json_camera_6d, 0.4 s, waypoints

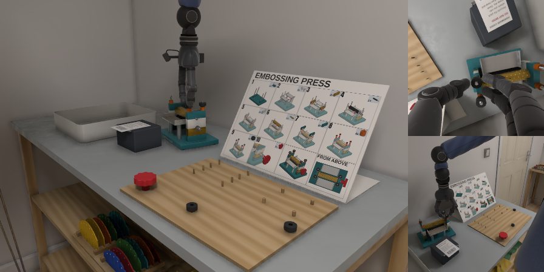R -51 -122 1151, -1 96 29, -21 -29 93, 24, tips 0 -24 176, 15 22 178, -15 23 178. Base. Camera 389, 0 -96 -29
{"arm": {"position": [-0.051, -0.122, 1.151], "rotation": [-0.977, 0.051, -0.207, -0.213, -0.289, 0.933], "gripper": 0.024, "thumb": [0.000, -0.024, 0.176], "index": [0.015, 0.022, 0.178], "middle": [-0.015, 0.023, 0.178]}, "base": [0.000, 0.000, 0.000]}

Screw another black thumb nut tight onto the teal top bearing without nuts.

{"arm": {"position": [-0.049, -0.129, 1.143], "rotation": [-0.977, 0.057, -0.204, -0.212, -0.288, 0.934], "gripper": 0.029, "thumb": [0.000, -0.026, 0.177], "index": [0.015, 0.025, 0.178], "middle": [-0.015, 0.025, 0.178]}, "base": [0.000, 0.000, 0.000]}
